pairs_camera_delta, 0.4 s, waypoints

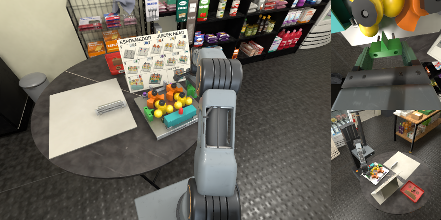R 146 -112 840, 0 66 75, -48 -66 58, 69. Base. Head -20 49. Camera 665, 0 -66 -75

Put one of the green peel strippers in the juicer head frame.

position x=-1 y=+3 z=+3 rotation rx=-0.1 ry=-0.4 rz=-0.1 grip=-10 | base forward=+0 left=+0 turn_left=+0.0 | head pan=-0.1 tilt=+0.0
